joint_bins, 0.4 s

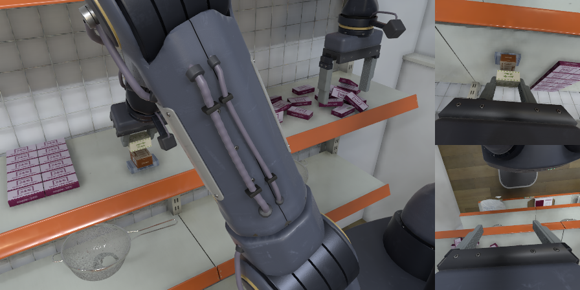R joints -25 0 3 108 -18 82 32, 325 -152 1131, 0 0 -100, 0 100 0, 110. L joints 5 11 8 115 -51 25 37, 513 244 1049, 60 0 -80, 0 100 1, 46. Torso joints 530. Camera -144 422 1422, 74 -42 -52, -50 -86 -2

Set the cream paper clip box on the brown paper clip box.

128 128 128 128 128 128 128 255 124 134 121 133 112 119 144 84 128
